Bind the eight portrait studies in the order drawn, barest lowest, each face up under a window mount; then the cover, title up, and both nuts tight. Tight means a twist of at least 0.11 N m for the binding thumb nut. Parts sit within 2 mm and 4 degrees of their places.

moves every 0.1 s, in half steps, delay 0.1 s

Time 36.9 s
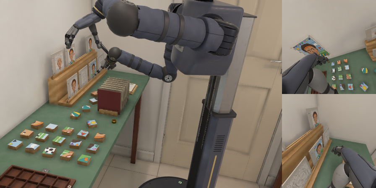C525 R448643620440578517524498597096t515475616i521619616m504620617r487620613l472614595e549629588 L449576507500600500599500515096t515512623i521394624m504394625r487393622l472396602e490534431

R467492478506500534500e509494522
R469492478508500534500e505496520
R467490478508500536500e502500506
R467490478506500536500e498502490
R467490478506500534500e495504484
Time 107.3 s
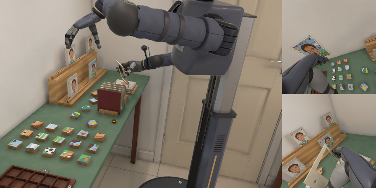C525 R483638604420554475472503596096t515478617i521613620m504610624r488612619l472604602e606598604 L449576507500600500599500515096t515512623i521394624m504394625r487393622l472396602e490534431

R501500520507532488500
R501502520507530486500e475540471
R501504524505526480500e466536490
R501504526503522474500e460532506
R499506526501516470500e453528518
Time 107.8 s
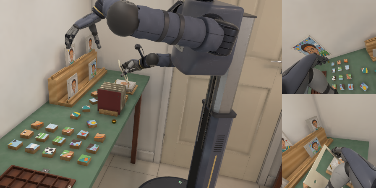C525 R483639611426568499499500600096t515478617i521613620m504610624r488612619l472604602e599608599 L449576507500600500599500515096t515512623i521394624m504394625r487393622l472396602e490534431

R497508524498510466500e449526528
R499508524496506464500e445524529
R499508526498506464500e443522529
R499510526498506464500e439520527
R497512524498506464500e437520525
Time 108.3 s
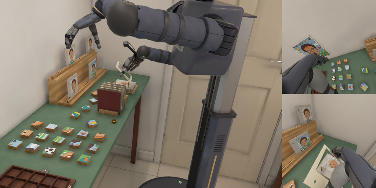C525 R484642618452588502507502600096t515478617i521613620m504610624r488612619l472604602e584614606 L449576507500600500599500515096t515512623i521394624m504394625r487393622l472396602e490534431

R497516524496508464500e435518523
R497516526498508464500
R497516526498506464500
R497518526496506466500
R497520526496506466500
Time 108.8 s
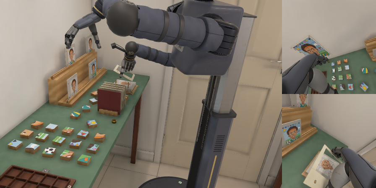C525 R484647625484599501514501599096t515478617i521613620m504610624r488612619l472604602e567618611 L448576507500600500599500515096t515512623i521394624m504394625r487393622l472396602e490534431

R497518526498506466500e442508505
R493514526499506470500e442546425
R499516520499506472500e442558381
R503522512497506472500e446536413
R501524516499506472500e448516451
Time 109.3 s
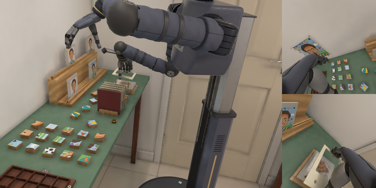C525 R485652631513599498520499598096t515478617i521613620m504610624r488612619l472604602e551626596 L448576507500600500599500515096t515512623i521394624m504394625r487393622l472396602e490534431

R499526518499504476500e454510466
R499526512499502484500e471506475
R500522506500502492500e487502483
Re494502490
hold
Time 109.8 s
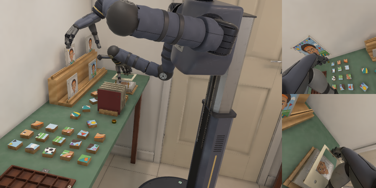C525 R485658633526597497522497597096t515478617i521613620m504610624r488612619l472604602e544628590 L448576507500600500599500515096t515512623i521394624m504394625r487393622l472396602e490534431

hold
R500500502
hold
hold
R502502500502500504500
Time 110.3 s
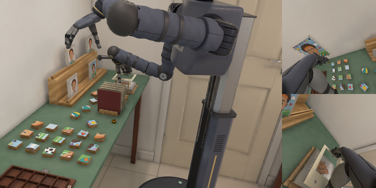C525 R485658634525597497522497598096t515478617i521613620m504610624r488612619l472604602e544628590 L448576507500600500599500515096t515512623i521394624m504394625r487393622l472396602e490534431

R502506502504500510500
R502510502504500510500
R500512500
R500514500i501494503m500495501r499496502
R500516500
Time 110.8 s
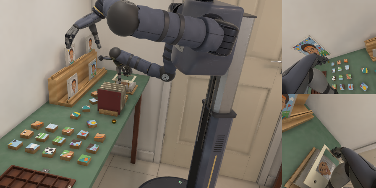C525 R485661634520598499522496597096t515478617i521613620m504610624r488612619l472604602e547629588 L449576507500600500599500515096t515512623i521394624m504394625r487393622l472396602e490534431

R500512500
Rr500494502
hold
hold
R500508500
R500516500
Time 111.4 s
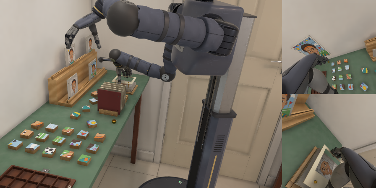C525 R485662634520598499522496597096t515478617i522614620m504610624r487611619l472604602e547629588 L448576507500600500599500515096t515512623i521394624m504394625r487393622l472396602e490534431

R502518500
R502516500t502502502i500495502m500496501r500496502
R500510500t499501500i500498500m500499500r500499501
Rt499500500i500501500m500501500r500501499l500501500
Rt498499499i500503499m500503499r500503498l500502499
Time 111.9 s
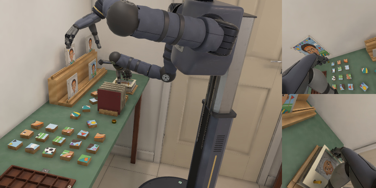C525 R485666634520598499522496597096t516477617i522614620m504610624r487612620l472604602e547629587 L448576507500600500599500515096t515512623i521394624m504394625r487393622l472396602e490534431

Rt501497498i500503498m500503498r500503497l500504497
Rt500496497i500503497m500504497r500504497l500506496
Rt501495496i500505495m500509493r500508494l500511491
Rt499497497i500504497l500510492
Rt499501500
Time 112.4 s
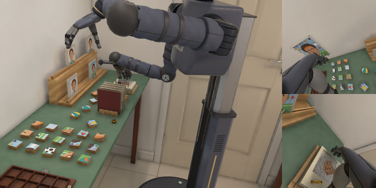C525 R485666634520598499522496597096t516471613i522620615m504618618r487619614l472611597e547629587 L448576507500600500599500515096t515512623i521394624m504394625r487393622l472396602e490534431

Ri499500500
Rl499504497
hold
hold
hold
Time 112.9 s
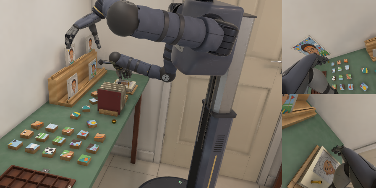C525 R485666634520598499522496597096t515473614i521621615m504621616r487622612l471617592e547629587 L448576507500600500599500515096t515512623i521394624m504394625r487393622l472396602e490534431

R500478500
R500456498r501500500
R494442494500500504500
R487440485502500510500t500498499i500502499m500501499r500501499l500501499
R473452473503500518500e494500492
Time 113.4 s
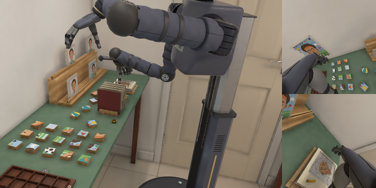C525 R484657633518598499522497597096t515473614i521621615m504621616r488622612l471618592e546629587 L448576507500600500599500515096t515512623i521394624m504394625r487393622l472396602e490534431

R464470460505500526500i500501499l500501499
R458482454507500530500
R456486450506500532500
R454484450508500532500
R454486452508500532500
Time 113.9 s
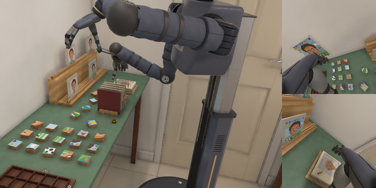C525 R473649622492600505523497597096t515471613i521622614m504622615r487623611l471619591e546630578 L448576507500600500599500515096t515512623i521394624m504394625r487393622l472396602e490534431

R454486452506500532500
R454486450506500532500e507502474
R454486450506500534500e510502498
R454488452506500534500e509500522
R454488454506500532500e502498532
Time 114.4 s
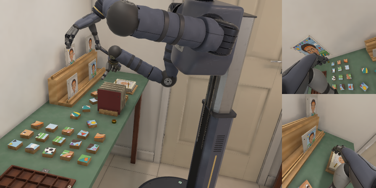C525 R459645608462592512524498597096t515471613i521622614m504622615r487623611l471619591e547630575 L448576507500600500599500515096t515512623i521394624m504394625r487393622l472396602e490534431

R452490452506500532500e494496534
R452490450506500534500e488496535
R452490450506500534500e480496535
R452490452506500532500e472494533
R454492452506498532500e469494527
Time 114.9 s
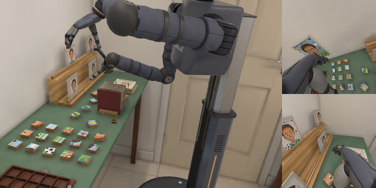C525 R445642595435574518525499597096t515471613i521622614m504622615r487623611l471619591e543629584 L449576507500600500599500515096t515512623i521394624m504394625r487393622l472396602e490534431

R452492452506498532500e467494512
R452492452506500532500e462494506
R454492452506500532500e462494494
R454496454506500532500e467498480
R460496458505500528500
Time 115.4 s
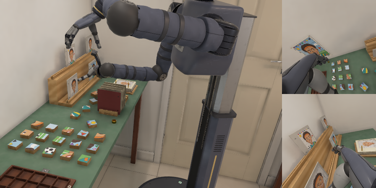C525 R431639582416550522525500597096t515471613i521622614m504622615r487623611l471619591e533628584 L448576507500600500599500515096t515512623i521394624m504394625r487393622l472396602e490534431

R469496469505500522500
R485498481
hold
R500498500500498500500
hold
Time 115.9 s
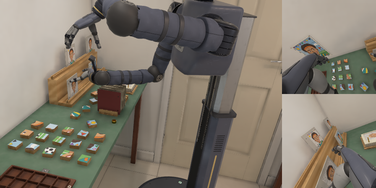C525 R425638576410538523525500597096t515471613i521622614m504622615r487623611l471619591e530627580 L448576507500600500599500515096t515512623i521394624m504394625r487393622l472396602e490534431

R498502502
R486516505
R474526509
R468526508
R468520508
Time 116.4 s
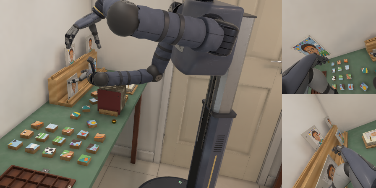C525 R421641578410538523525500597096t515471613i521622614m504622615r487623611l471619591e527627580 L449576507500600500599500515096t515512623i521394624m504394625r487393622l472396602e490534431

R472512507
R478506505500500500500
hold
hold
R500500500t500504503i500496503m500496503r500497503l501497503
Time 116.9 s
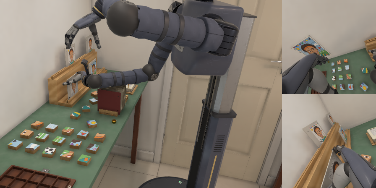C525 R416644579410538523525500597096t515471613i521622614m504622615r487623611l471619591e523626579 L448576507500600500599500515096t515512623i521394624m504394625r487393622l472396602e490534431

Rt500505504i500495504m500495504r500496503l501496504
Rt500505503i500495504m500495504r500495504l500496504
Rt500499499i500499501m500495504r500495504l500495504
Rm500494503r500495503l500495504
Rm500494503r500494503l500495504
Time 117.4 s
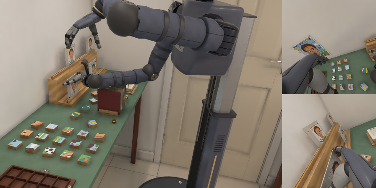C525 R416644579410538523525500597096t515473615i521619617m504616620r487617616l472612596e523626579 L449576507500600500599500515096t515512623i521394624m504394625r487393622l472396602e490534431

Ri500499500m500494503r500494503l500495504
Rr500498501
Ri500498501m500501500r501500500l500495503
Rt500504502i500496502m500500499r500499500l500499500
R504498498500500504500t501508504i500495503m500499500
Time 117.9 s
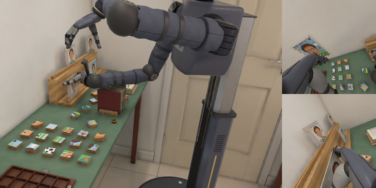C525 R416644579410538523525500597096t515472614i521618617m504611623r488614618l472605602e523625579 L449576507500600500599500515096t515512623i521394624m504394625r487393622l472396602e490534431

R506492498502500506500t501509504i500494503m500497500r500498501l500502499
R506480498m500496501r500498501
R506468498t499506502i500491504m500493502r500497501l500498502
R510466498t498505502
R520470499t497504502r500497501e509502512
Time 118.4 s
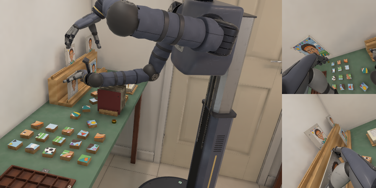C525 R417639579409535523524500597096t516479618i521615619m504609623r487613618l472605602e524626579 L448576507500600500599500515096t515512623i521394624m504394625r487393622l472396602e490534431

R534476506498500494500i500494503
R543482514497500486500
R547490528495500476500
R544498538493500470500
R542504546492500466500
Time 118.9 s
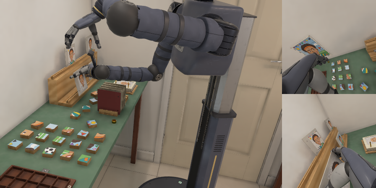C525 R427634583415548522524499597096t515478618i521615619m504609624r487613618l472603603e532627585 L449576507500600500599500515096t515512623i521394624m504394625r487393622l472396602e490534431

R540506548492500466500e515496531
R538506546494500466500t498504501r501496501
R538506546494500466500
R540508548492502464500
R540508548492502464500
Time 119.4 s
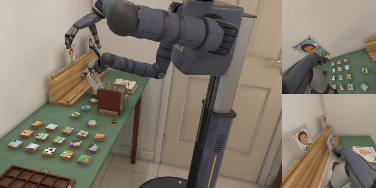C525 R439637595435574517524499597096t515478618i521615619m504609624r488612618l472603603e535626592 L448576507500600500599500515096t515512623i521394624m504394625r487393622l472396602e490534431

R538510546492500466500
R538512546494500466500
R538512548494500464500e504502496
R538514548492500464500e503508474
R540518546492500464500e499508470
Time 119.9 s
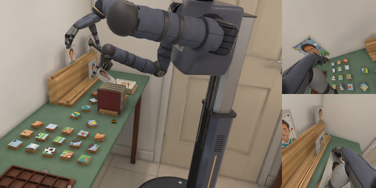C525 R451641608463592511523498597096t515478617i521615619m504609624r488612618l472603603e536626593 L448576507500600500599500515096t515512623i521394624m504394625r487393622l472396602e490534431

R538518546494502466500e495506476
R538518548494502466500e491504478
R538522548494500464500e489502481
R538524548494500464500e488498493
R538524546492500466500t499504501i500495502r500496502e488496507
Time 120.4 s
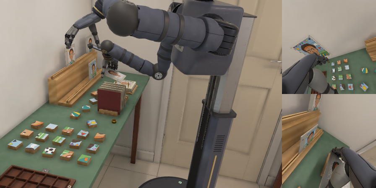C525 R462647621496600504523497597096t515478617i521615619m504609624r488612618l472603603e534627588 L448576507500600500599500515096t515512623i521394624m504394625r487393622l472396602e490534431

R538524548492500466500e488496507
R538526548494500466500e486498501
R534528542496500468500m500494502r500494502e486496501
R530530535495500472500e488498501
R521528525497500482500e492498500
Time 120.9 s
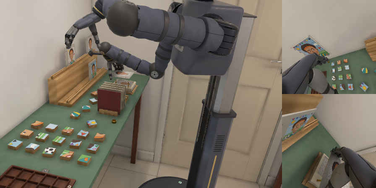C525 R474654633527596497522497597096t516479618i521615619m504609624r487612619l472603603e531626589 L448576507500600500599500515096t515512623i521394624m504394625r487393622l472396602e490534431

R511522513498500490500
R504512504
hold
hold
hold
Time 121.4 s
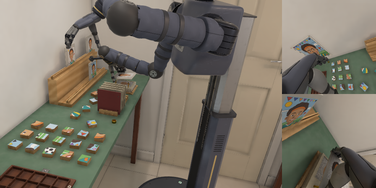C525 R476658636534594495522497598096t516479618i521615619m504609625r487611619l472603603e530626589 L448576507500600500599500515096t515512623i521394624m504394625r487393622l472396602e490534431

R500498500504498508500
R498498500505498514500
R500498498505498518500
R500498500505496516500
R500498500504498510500t496503501i501495502m501493501
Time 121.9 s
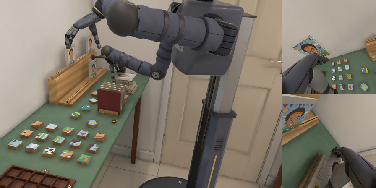C525 R475658636523597500520496598096t516479618i521615619m504609625r487611619l472603603e535627587 L449576507500600500599500515096t515512623i521394624m504394625r487393622l472396602e490534431

hold
hold
hold
R500504500
R502510500502500500500
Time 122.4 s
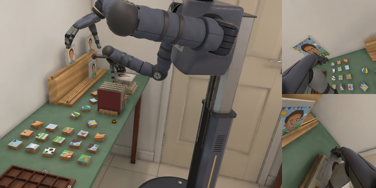C525 R475658636521598500520495598096t515478617i521615619m505609625r487611619l472603603e536627587 L448576507500600500599500515096t515512623i521394624m504394625r487393622l472396602e490534431

R502512500
R500514500
R500514500
R500514500
hold
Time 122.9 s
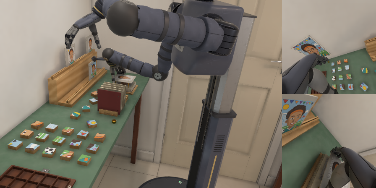C525 R475662636521598501520495598096t514478617i521614619m505609625r487611619l472603603e537628586 L449576507500600500599500515096t515512623i521394624m504394625r487393622l472396602e490534431

Rt499504501m500494501
hold
hold
R500512500
R500520500t503502501i500497501m500495501r500496502
R500516502t499501500i500499500m500498500r500499501
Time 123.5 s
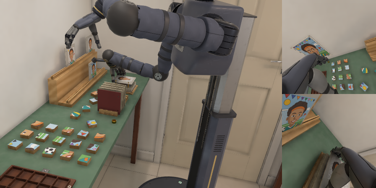C525 R475665636521598501520495598096t515479618i521615619m505609624r487612619l472603603e537628586 L449576507500600500599500515096t515512623i521394624m504394625r487393622l472396602e490534431

Rt499499500i500501500m500501500r500501500
Rt502497499i500502499m500502499r500502498l500502499
Rt500496498i500503498m500503498r500503497l500503498
Rt499496497i500504497m500503497r500503497l500504497
Rt500495496i500505496m500511492r500507495l500511491
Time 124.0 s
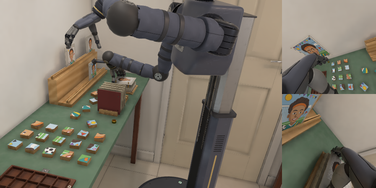C525 R475665636521598501520495598096t515474615i521619617m504613622r487615616l472605602e537628586 L448576507500600500599500515096t515512623i521394624m504394625r487393622l472396602e490534431

Rt499496496i500502498m500509493l500511492
Rt499500500m500506496
Rt499502501m500501499
Rl499503497
Rr501500500
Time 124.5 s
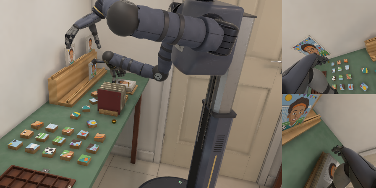C525 R475665636521598501520495598096t515473614i521621614m504621616r487621612l472616593e537628586 L448576507500600500599500515096t515512623i521394624m504394625r487393622l472396602e490534431

hold
Rt501500500
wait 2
R500476498
R500454498t500499500r500501500
R500444496500498504500
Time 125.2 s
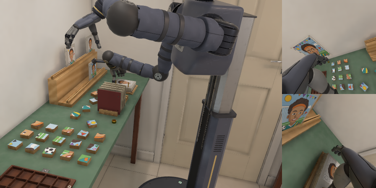C525 R475662636521598501520495598096t515474614i521621614m504621616r488621612l471618592e537628586 L448576507500600500599500515096t515512623i521394624m504394625r487393622l472396602e490534431

R502446492499498512500t500498499i500501499m500501499r500501499l500501499
R505462484501496522500
R507480478503496528500l500501499e547508482
R509488474502496532500
R507492474502494534500
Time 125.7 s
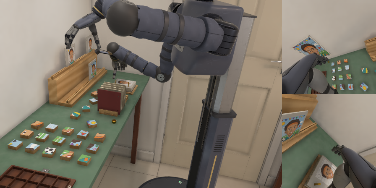C525 R476652632503600503518497598096t515471613i521622614m504622615r488622611l471618591e545629583 L448576507500600500599500515096t515512623i521394624m504394625r487393622l472396602e490534431

R507494474502494536500e569504481
R507494474502494536500e578498500
R509494474502494536500e580492506
R507494474502494536500e580486508
R507494474502494534500e580480510
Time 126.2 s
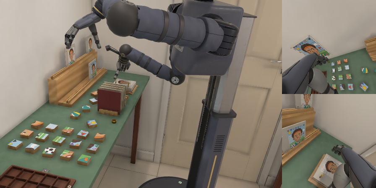C525 R476650625470595504513500599096t515471613i521622614m504622615r488622611l471619591e566628581 L448576507500600500599500515096t515512623i521394624m504394625r487393622l472396602e490534431

R507494474502494534500e578476512
R507496474502496536500e575474514
R507496474502496536500e573472514
R505498474502494536500e568468511
R505498474502494536500e562468509
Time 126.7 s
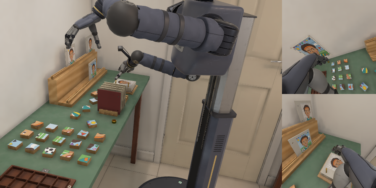C525 R477648618440580504508501600096t515471613i521622614m504622615r488622611l471619591e586621585 L448576507500600500599500515096t515512623i521394624m504394625r487393622l472396602e490534431

R505498474502494536500e554468505
R505498474502494536500e546472500
R505500474502494536500e540476494
R505502474500492534500e533480486
R503502474498490532500e527484477
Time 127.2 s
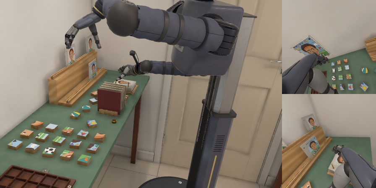C525 R477647611417556501502500600096t515471613i521622614m504622615r488623611l471619591e598614584 L449576507500600500599500515096t515512623i521394624m504394625r487393622l472396602e490534431

R503502476499486528500
R503502478497478520500
R503502478495470514500
R503502480493466512500
R501502480492466510500e514488511
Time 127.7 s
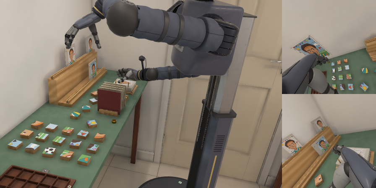C525 R478647603409538482481502598096t515471613i521622614m504622615r488623611l471619591e603609583 L448576507500600500599500515096t515512623i521394624m504394625r487393622l472396602e490534431

R501504480494466508500e506496494
R501504480494466508500e501502484
R501504478494466508500e497504488
R499506478494466508500e492506504
R499506480494466508500e489506521
